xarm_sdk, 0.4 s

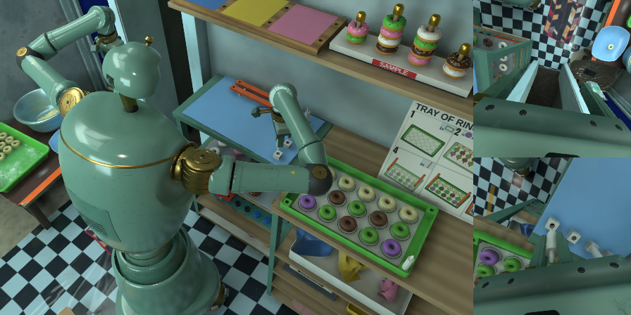R 458 -292 95, 0 0 -100, 76 65 0, 17. L 407 420 169, 0 0 -100, 1 100 0, 110. Base. Camera -355 -700 1105, 51 38 -77, 56 -83 -3
right.set_servo_cartesian([458.5, -292.3, 95.4, 179.9, -0.1, 130.8])
right.set_gripper_position(132)
left.set_servo_cartesian([406.7, 420.5, 168.7, -179.8, 0.0, 179.6])
left.set_gripper_position(850)
base.move(0.0, 0.0, 0.0)

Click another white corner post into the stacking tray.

right.set_servo_cartesian([456.5, -293.9, 96.7, 180.0, -0.1, 130.8])
right.set_gripper_position(70)
left.set_servo_cartesian([406.8, 420.5, 168.7, -179.8, 0.0, 179.6])
base.move(0.0, -0.1, 0.0)
